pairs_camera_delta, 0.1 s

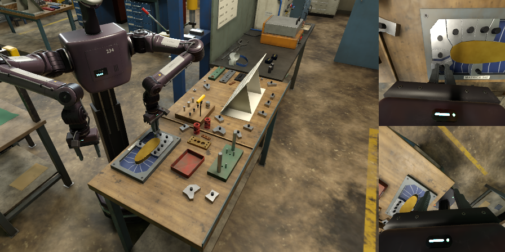R -407 121 1040, 2 77 63, -97 17 -17, 59. L -186 16 1398, 2 77 63, -58 52 -62, 12. Base. Camera 1826, -2 -77 -63

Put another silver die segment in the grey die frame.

R: position x=+0 y=+0 z=+0 | L: position x=+2 y=+0 z=+0 rotation rx=+0.1 ry=+0.4 rz=+0.3 grip=-12 | base forward=+0 left=+0 turn_left=+0.0
